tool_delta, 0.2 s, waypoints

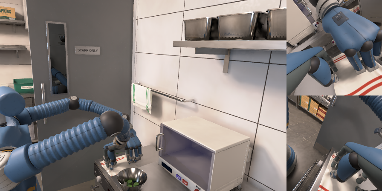R -199 821 1260, 1 100 -1, -56 1 83, 14, tips 26 55 198, 37 95 200, 7 94 200, -22 96 194. L -65 822 1346, 0 100 0, -56 0 83, 14, tips 26 -55 198, 37 -94 200, 7 -95 199, -22 -95 194. Camera 859, 1 23 97, 100 -4 0

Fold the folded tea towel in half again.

R500500514500500500501t500500500i500500500r500501500 L501500514500500500501t500500500i500500500m500500500r500500500
